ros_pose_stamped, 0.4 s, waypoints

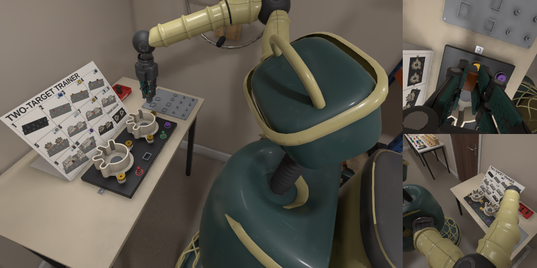R 678 -278 166, 1 -1 -100, -98 -22 -1, 17. Base. Camera 101 324 737, 31 -64 -70, -85 -51 9
pose: {position: {x: 0.6778, y: -0.2778, z: 0.1659}, orientation: {x: 0.781, y: -0.624, z: 0.005, w: 0.000}}
gripper: {position: 0.0167}
base: {forward: 0.0000, left: 0.0000, turn_left: 0.000}

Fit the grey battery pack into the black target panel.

pose: {position: {x: 0.5923, y: -0.1626, z: 0.1666}, orientation: {x: 0.781, y: -0.624, z: 0.001, w: 0.000}}
gripper: {position: 0.0001}
base: {forward: 0.0001, left: 0.0002, turn_left: 0.000}
